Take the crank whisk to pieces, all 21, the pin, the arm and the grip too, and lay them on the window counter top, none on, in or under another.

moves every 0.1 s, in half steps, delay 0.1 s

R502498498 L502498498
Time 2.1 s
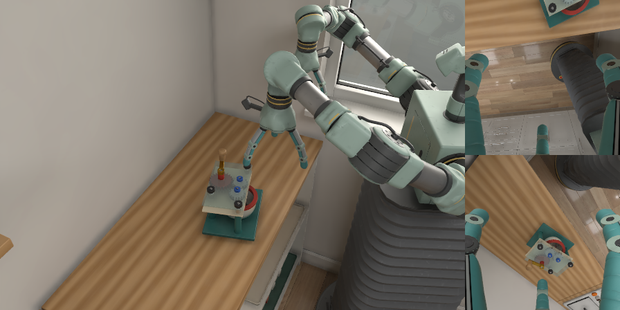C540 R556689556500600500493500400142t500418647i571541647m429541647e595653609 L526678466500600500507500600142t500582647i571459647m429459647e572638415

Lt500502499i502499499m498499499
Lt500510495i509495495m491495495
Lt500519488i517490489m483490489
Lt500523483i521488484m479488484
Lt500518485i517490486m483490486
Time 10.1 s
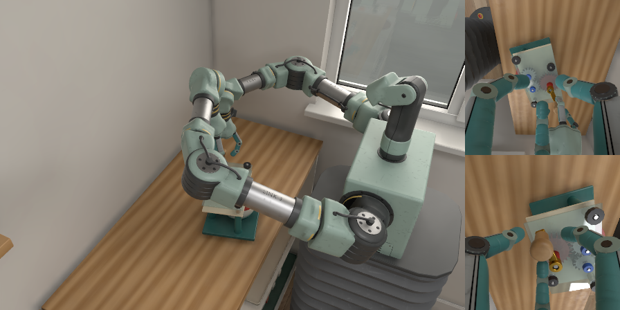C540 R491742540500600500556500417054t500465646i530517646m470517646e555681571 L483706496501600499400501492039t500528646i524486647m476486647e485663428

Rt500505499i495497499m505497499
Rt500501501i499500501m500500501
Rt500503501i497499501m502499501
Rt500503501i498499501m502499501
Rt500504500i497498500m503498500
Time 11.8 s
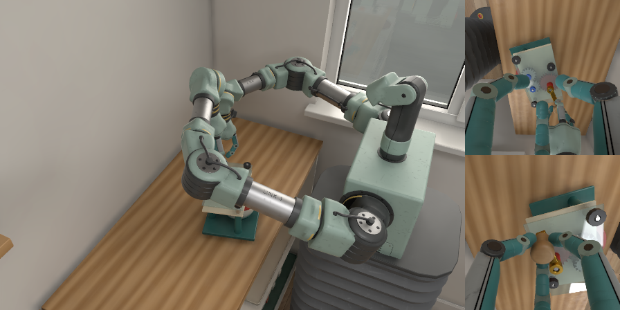C540 R491743540500600500556500417020t500481647i516509647m485508647e555681571 L483705496501600499400501492039t500528646i524486647m476486647e485663428

Rt500517493i483491491m515492491
Rt500512495i487492493m512493493
hold
Ri487491493
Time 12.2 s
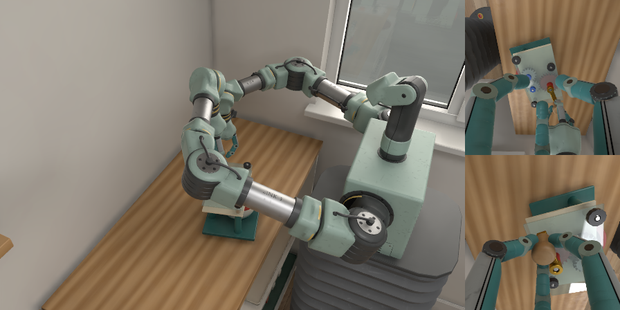C540 R491743540500600500556500417016t500485646i515509646m486509646e555681571 L483705496501600499400501492039t500528646i524486647m476486647e485663428

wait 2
R503490496
R503482496
R502474498
R502468498t500511495i486491492m513491492
R502462500t500512494i485489491m516490490 L502496498
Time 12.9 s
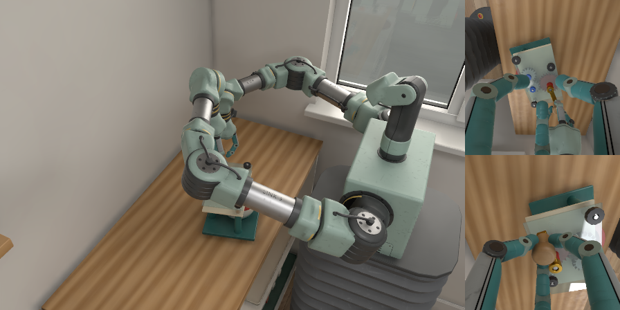C540 R491741540500600500557500418016t500486646i514510646m485509647e555679571 L483706496501600499400501492039t500528646i524486647m476486647e485663428

R504460499t500513494i484488490m516490490
R502470498t500511495i487490492m514492492
R502480498t500510495m512492493
Ri487491493
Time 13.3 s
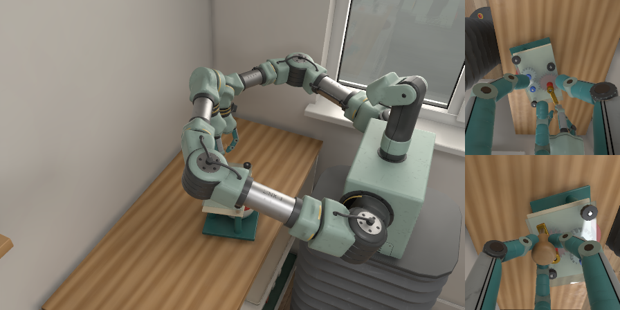C540 R491735540500600500556500417016t500485647i514509646m486509646e555676570 L483705496501600499400501492039t500528646i524486647m476486647e485662428

hold
hold
R503484507
R504478519
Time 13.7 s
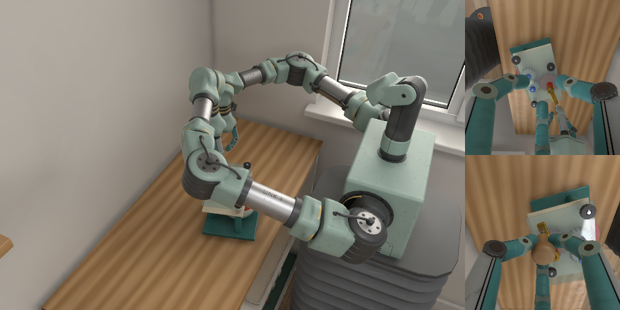C540 R491735541500600500556500417016t500485647i514509646m486508646e555676570 L483705496501600499400501492039t500528646i524486647m476486647e485662428

R507498546
R513532570 L504500501500502502500
R514572586 L507514516500508502500
R514598593 L513532539500518500500
